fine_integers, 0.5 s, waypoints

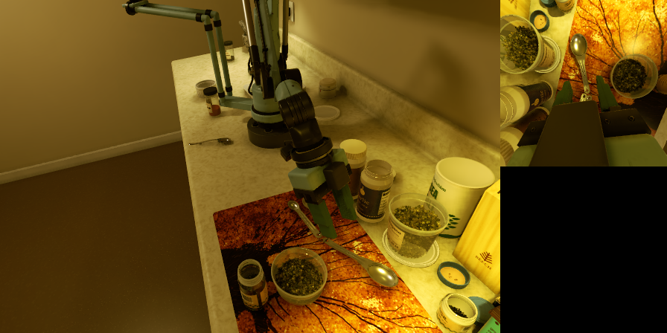R 330 297 76, 15 41 -90, 94 -34 0, 47. Camera 681 374 486, -64 -46 -61, -50 86 -12
32992,29742,7639,-23192,-16231,-5386,4724

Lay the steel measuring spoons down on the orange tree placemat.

32552,28444,12907,-23180,-16221,-5416,4724
